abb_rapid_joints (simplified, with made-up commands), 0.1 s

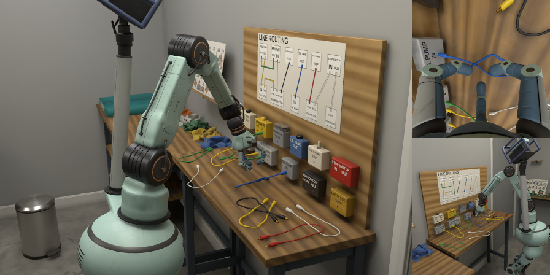R joints -33 18 115 -41 34 -90, 434 197 94, 33 -15 -93, -85 39 -36, 33, tips 0 -25 132, 21 12 132, -21 12 132. Torso joints 280. Base. Camera -280 -1251 714, 32 90 -29, 94 -35 -2
MoveAbsJ [-33.0,18.5,115.3,-40.6,34.4,-90.2], v10, fine, tool0;
g_MoveTo 33.1;
Set_thumb [0.0,-24.8,132.5];
Set_index [21.2,12.2,132.4];
Set_middle [-21.4,11.9,132.4];
Set_torso [280.1];
Set_base [0.0,0.0,0.0];

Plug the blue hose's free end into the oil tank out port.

MoveAbsJ [-29.7,25.0,98.4,-16.6,45.0,-112.3], v1000, fine, tool0;
g_MoveTo 33.3;
Set_index [21.7,12.2,133.0];
Set_middle [-21.2,11.7,132.3];
